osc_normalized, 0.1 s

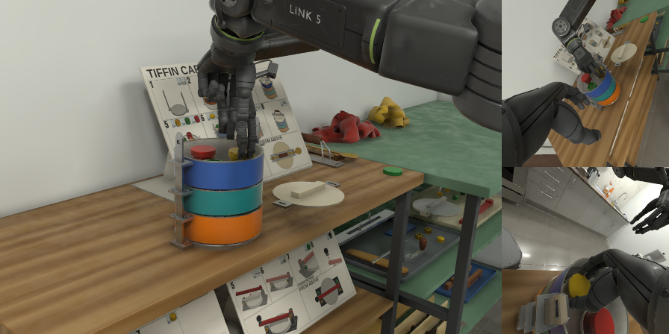R 566 17 153, 0 3 -100, -35 94 2, 38, tips 13 8 104, 22 58 106, 6 59 105, -9 36 47, -18 35 43. L 532 233 254, 0 0 -100, -48 88 0, 46, tips 13 -10 105, 20 -69 105, 6 -69 105, -8 -34 56, -18 -33 50. Base. Camera 366 941 414, 19 -94 -29, -98 -21 3

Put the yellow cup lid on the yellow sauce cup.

[-0.002, 0.003, 0.008, 0.000, 0.000, 0.000, 0.42, 0.000, 0.000, 0.000, 0.000, 0.000, 0.000, 0.000, 0.000, 0.000, 0.000, 0.000, 0.000, 0.000, 0.000, 0.000, 0.000, 0.000, 0.000, 0.000, 0.000, 0.000, -0.14, 0.000, 0.000, 0.000, 0.000, 0.000, 0.000, 0.000, 0.000, 0.000, 0.000, 0.000, 0.000, 0.000, 0.000, 0.000, 0.000, 0.000, 0.000]
